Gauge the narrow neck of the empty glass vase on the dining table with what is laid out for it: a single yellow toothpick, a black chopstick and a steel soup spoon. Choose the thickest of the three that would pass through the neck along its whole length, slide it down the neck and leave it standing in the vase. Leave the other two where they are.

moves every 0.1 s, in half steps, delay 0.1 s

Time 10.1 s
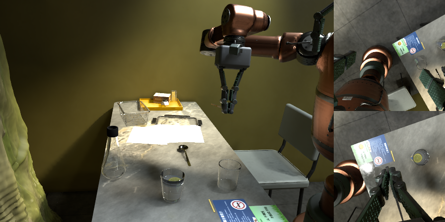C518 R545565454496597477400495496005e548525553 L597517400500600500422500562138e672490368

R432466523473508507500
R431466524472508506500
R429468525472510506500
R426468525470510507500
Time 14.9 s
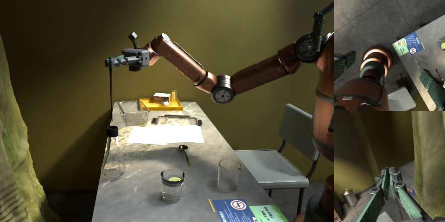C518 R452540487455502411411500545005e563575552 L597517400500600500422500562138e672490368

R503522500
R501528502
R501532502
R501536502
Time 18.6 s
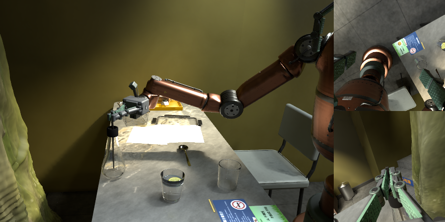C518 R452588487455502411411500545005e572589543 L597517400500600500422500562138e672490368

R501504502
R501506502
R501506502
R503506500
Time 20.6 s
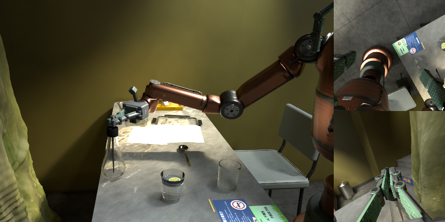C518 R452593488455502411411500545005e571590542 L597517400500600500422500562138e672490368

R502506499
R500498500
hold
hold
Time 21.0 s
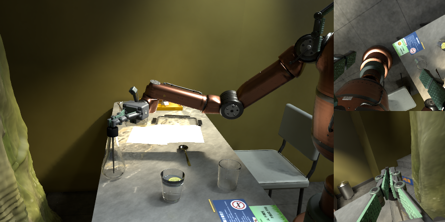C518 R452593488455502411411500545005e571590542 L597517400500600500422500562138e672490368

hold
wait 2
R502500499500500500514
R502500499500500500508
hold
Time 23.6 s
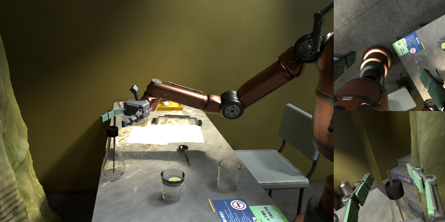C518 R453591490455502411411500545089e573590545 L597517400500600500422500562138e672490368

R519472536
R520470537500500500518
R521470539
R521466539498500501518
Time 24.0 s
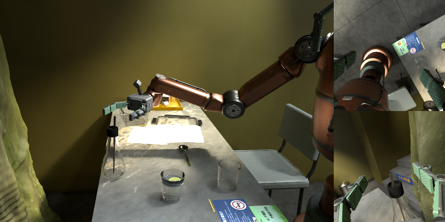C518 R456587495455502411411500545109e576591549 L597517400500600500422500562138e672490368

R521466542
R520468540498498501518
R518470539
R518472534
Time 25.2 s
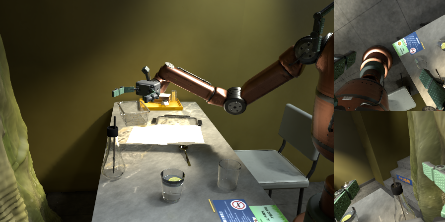C518 R463576510455502411411500545138e581590559 L597517400500600500422500562138e672490368

hold
hold
hold
hold
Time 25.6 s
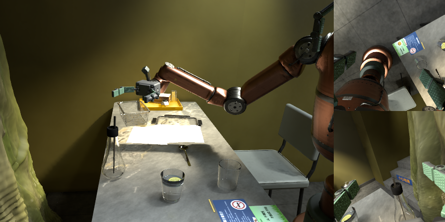C518 R463576510455502411411500545138e581590559 L597517400500600500422500562138e672490368

hold
hold
hold
hold
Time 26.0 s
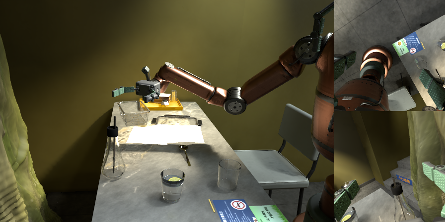C518 R463576510455502411411500545138e581590559 L597517400500600500422500562138e672490368

done
